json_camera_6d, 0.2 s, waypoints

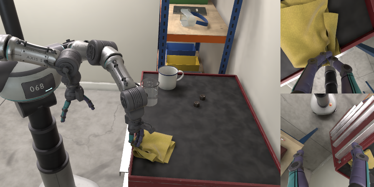R -193 58 756, -1 82 57, 76 -37 54, 83, tips 0 -50 96, 8 49 97, -8 49 97. L -11 158 787, 4 83 55, -65 44 -62, 0, tips 0 4 97, 8 3 97, -8 -3 98. Camera 1573, 1 -82 -57
{"right": {"position": [-0.193, 0.058, 0.756], "rotation": [-0.655, -0.437, 0.617, 0.756, -0.370, 0.540], "gripper": 0.083, "thumb": [0.000, -0.050, 0.096], "index": [0.008, 0.049, 0.097], "middle": [-0.008, 0.049, 0.097]}, "left": {"position": [-0.011, 0.158, 0.787], "rotation": [0.758, 0.334, -0.560, -0.651, 0.442, -0.617], "gripper": 0.000, "thumb": [0.000, 0.004, 0.097], "index": [0.008, 0.003, 0.097], "middle": [-0.008, -0.003, 0.098]}}

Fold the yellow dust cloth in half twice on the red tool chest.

{"right": {"position": [-0.193, 0.058, 0.756], "rotation": [-0.655, -0.437, 0.617, 0.756, -0.370, 0.540], "gripper": 0.083, "thumb": [0.000, -0.050, 0.096], "index": [0.008, 0.049, 0.097], "middle": [-0.008, 0.049, 0.097]}, "left": {"position": [-0.011, 0.162, 0.788], "rotation": [0.758, 0.333, -0.560, -0.651, 0.443, -0.617], "gripper": 0.000, "thumb": [0.000, -0.006, 0.092], "index": [0.008, 0.008, 0.094], "middle": [-0.008, 0.006, 0.094]}}
